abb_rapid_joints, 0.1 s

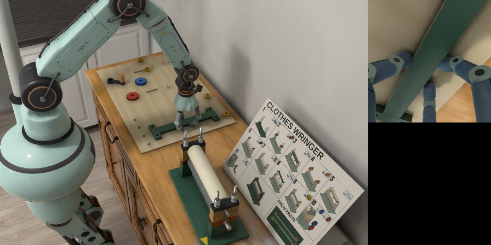R joints 5 41 109 1 26 85, 472 -44 24, 1 0 -100, -2 -100 0, 41, tips 0 -35 147, 18 11 147, -26 15 146. Torso joints 322. Base. Camera -50 -1070 1061, 33 67 -67, 90 -44 1
MoveAbsJ [5.2,40.6,108.9,0.8,26.3,85.0], vmax, fine, tool0;
g_MoveTo 41.4;
Set_thumb [0.0,-34.8,147.1];
Set_index [17.9,11.2,147.5];
Set_middle [-26.3,14.9,146.5];
Set_torso [321.6];
Set_base [0.0,0.0,0.0];

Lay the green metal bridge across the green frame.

MoveAbsJ [5.2,40.8,108.8,0.9,26.5,84.9], vmax, fine, tool0;
g_MoveTo 35.5;
Set_thumb [0.0,-34.8,146.5];
Set_index [10.3,5.6,146.5];
Set_middle [-26.7,15.0,146.4];
